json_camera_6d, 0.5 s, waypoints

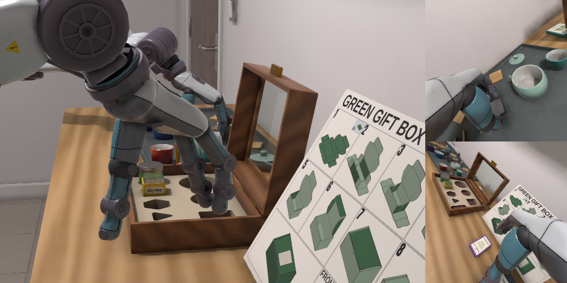R -56 78 715, -2 97 25, 74 -16 65, 119, tips 21 -14 152, 30 130 154, 6 130 155. L -25 -16 1608, -1 97 26, -100 -1 -2, 51, tips 21 -22 153, 30 -93 155, 5 -94 155. Base. Camera 423, 1 -97 -26
{"right": {"position": [-0.056, 0.078, 0.715], "rotation": [-0.668, -0.198, 0.717, 0.744, -0.158, 0.650], "gripper": 0.119, "thumb": [0.021, -0.014, 0.152], "index": [0.030, 0.130, 0.154], "middle": [0.006, 0.130, 0.155]}, "left": {"position": [-0.025, -0.016, 1.608], "rotation": [0.019, 0.258, -0.966, -1.000, -0.008, -0.022], "gripper": 0.051, "thumb": [0.021, -0.022, 0.153], "index": [0.030, -0.093, 0.155], "middle": [0.005, -0.094, 0.155]}, "base": [0.000, 0.000, 0.000]}

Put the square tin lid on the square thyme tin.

{"right": {"position": [-0.056, 0.078, 0.715], "rotation": [-0.668, -0.198, 0.717, 0.744, -0.158, 0.650], "gripper": 0.119, "thumb": [0.021, -0.013, 0.152], "index": [0.030, 0.130, 0.154], "middle": [0.006, 0.130, 0.155]}, "left": {"position": [-0.025, -0.015, 1.608], "rotation": [0.019, 0.259, -0.966, -1.000, -0.006, -0.022], "gripper": 0.040, "thumb": [0.021, -0.027, 0.153], "index": [0.030, -0.088, 0.155], "middle": [0.005, -0.087, 0.155]}, "base": [0.000, 0.000, 0.000]}
